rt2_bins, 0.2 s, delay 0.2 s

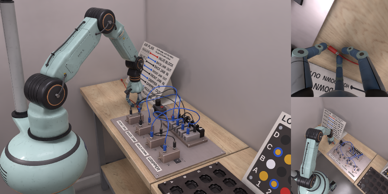R 513 179 10, 0 2 -100, 6 100 2, 34, tips 0 -44 145, 13 7 146, -13 7 146. Camera -279 -1015 755, 53 73 -44, 81 -59 -2

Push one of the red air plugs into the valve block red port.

0 128 128 128 128 128 128 207 128 129 128 122 125 128 134 126 128
